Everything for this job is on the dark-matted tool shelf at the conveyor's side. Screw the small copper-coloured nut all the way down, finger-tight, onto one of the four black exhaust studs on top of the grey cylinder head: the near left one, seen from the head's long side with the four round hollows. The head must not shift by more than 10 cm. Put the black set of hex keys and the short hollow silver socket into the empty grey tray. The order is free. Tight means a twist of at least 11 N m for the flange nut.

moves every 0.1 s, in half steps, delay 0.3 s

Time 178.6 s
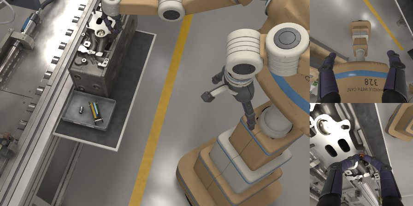C563 R463753463494600501571505429007t500488646i500512645e520695442 L553676340516598509449500586126t500575646i500426647e609604317

hold
hold
hold
Rt500505498i500494498
Rt500501500i500499500
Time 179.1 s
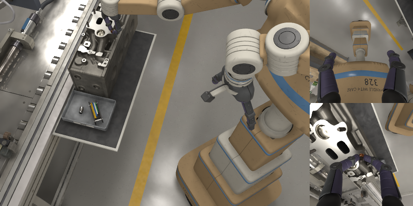C563 R463753463494600501568505426008t500488646i500512645e519694442 L553676340516598509449500586126t500575646i500426647e609604317

Rt500498500i500502500
Rt500496500i500504500
R508496499t500491499i500508500
Rt500491500i500508501
Rt500494500i500505501
hold
R506494499502474500500
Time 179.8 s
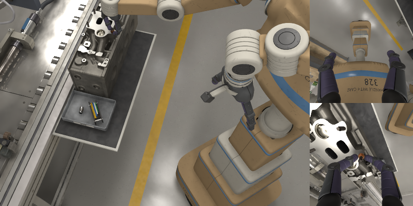C563 R463754463494600501568505427023t500480646i500519646e519694442 L553676340516598509449500586126t500575646i500426647e609604317

R506494499504426499500t500501500
R506496499506392499500
R508496501506380499500e525536519
R508496501506380499500e525534517
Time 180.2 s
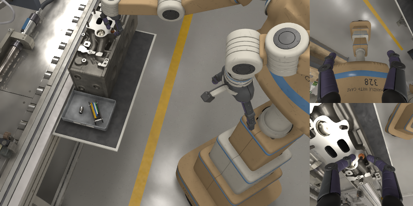C563 R463753463495600501583505445027t500478646i500521646e520695443 L553676340516598509449500586126t500575646i500426647e609604317

R506494499506382499500
R504496499506382499500
R504496499506382499500
R504496499504380501500
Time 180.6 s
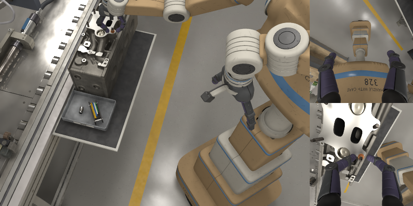C563 R463753463496600501595504532026t500479646i500521646e526703447 L553676340516598509449500586126t500575646i500426647e609604317

R504496499504384499500
R506496499506382499500
R506494499506382499500
R506496499506382499500
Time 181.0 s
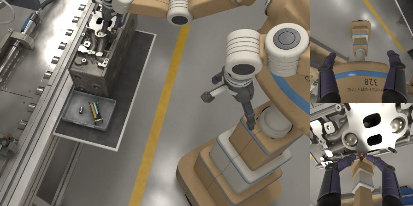C563 R462754463496600501534500594026t500479646i500521646e529707447 L553676340516598509449500586126t500575646i500426647e609604317

R504496497506380499500
R504496497506380499500
R504496499506380499500
R504496499506378499500
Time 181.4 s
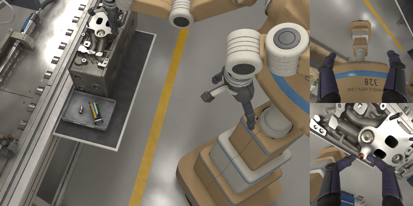C563 R462753463495600502448496586026t500479646i500521646e531709447 L553676340516598509449500586126t500575646i500426647e609604317

R504496499506382497500
R504496499506382497500
R502496500506378497500
R502496500506378499500
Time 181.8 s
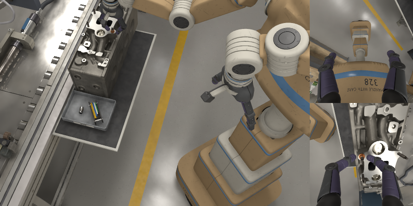C563 R463753462494600502403494524026t500479646i500521646e531710446 L553676340516598509449500586126t500575646i500426647e609604317

R504496499506380499500
R504496497506380499500
R504496497506382497500
R506494499506382497500
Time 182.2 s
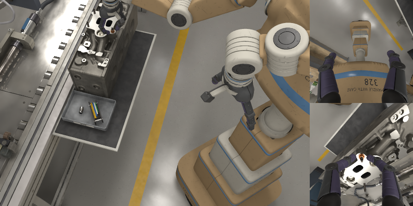C563 R463754462494600502429497429026t500479646i500521646e529708446 L553676340516598509449500586126t500575646i500426647e609604317

R506494499506380499500
R504496499506382499500
R504496499506380499500
R506494499506382499500
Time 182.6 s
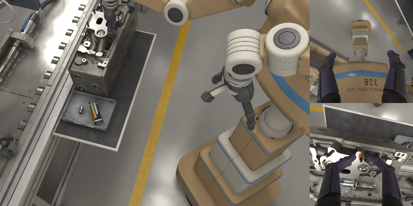C563 R463754463495600501499501400026t500479646i500521646e527705447 L553676340516598509449500586126t500575646i500426647e609604317

R506494499506380497500
R506494499506380497500
R508494499506382499500
R508494499504410499500
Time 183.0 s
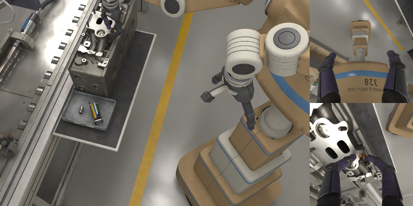C563 R463754463494600501585505447026t500479646i500521646e524697453 L553676340516598509449500586126t500575646i500426647e609604317

R508494499502456500500
R506494497500490500500
hold
hold
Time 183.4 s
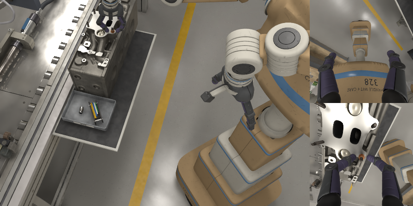C563 R463754464495600501600505508026t500479646i500521646e522692457 L553676340516598509449500586126t500575646i500426647e609604317

Rt500504500i500496500
R508496499
Rt500504500i500496500
Rt500504500i500496500
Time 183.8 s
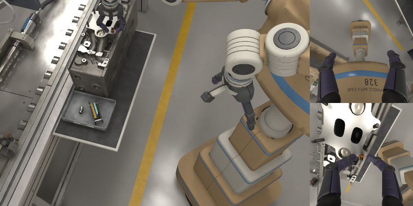C563 R463754464495600501600505508025t500479646i500520646e522691457 L553676340516598509449500586126t500575646i500426647e609604317

Rt500504500i500496500
Rt500504500i500496500
Rt500504500i500496500
Rt500501500i500499500
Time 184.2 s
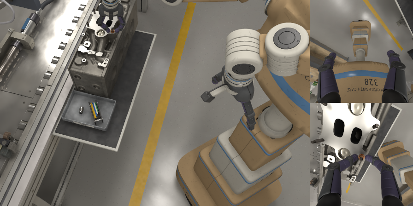C563 R463754464495600501600505508016t500484646i500516646e522692457 L553676340516598509449500586126t500575646i500426647e609604317

Rt500504498i500493497
Rt500508496i500487494
Rt500510495i500484493
Ri500486494
R506494497498526500500
R506494497496574503500i500487495
R506494497494608503500e507528481
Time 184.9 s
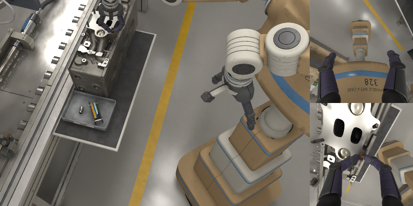C563 R463754464495600501600505508008t500488645i500512645e522692457 L553676340516598509449500586126t500575646i500426647e609604317

R506494497494618503500
R506496497494618501500
R506496497494620501500
R506494497494620503500
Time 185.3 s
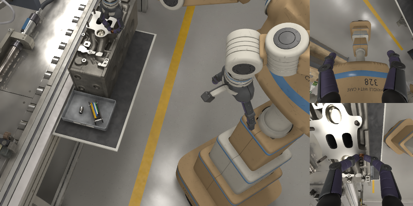C563 R463754463494600501581505442008t500488645i500512645e523696453 L553676340516598509449500586126t500575646i500426647e609604317

R506494497494618503500
R506496499494618503500
R506494499496618501500
R506494497494620501500
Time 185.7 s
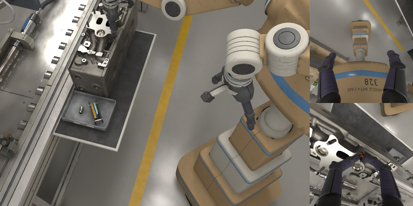C563 R463754463495600501504501400008t500488645i500511645e526703448 L553676340516598509449500586126t500575646i500426647e609604317

R506496497494620503500
R506496497494620503500
R506496497494620503500
R506496499494620501500
